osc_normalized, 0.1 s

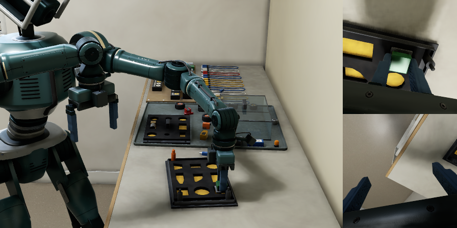R 465 -64 269, 0 0 -100, 0 100 0, 110. L 612 276 42, 0 0 -100, 77 -63 0, 31. Base. Camera 1443 -708 772, -68 63 -37, 68 73 0

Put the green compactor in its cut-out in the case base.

[0.000, 0.000, 0.000, 0.000, 0.000, 0.000, -1.00, 0.000, 0.001, -0.015, 0.000, 0.000, 0.000, 1.00, 0.000, 0.000, 0.000]
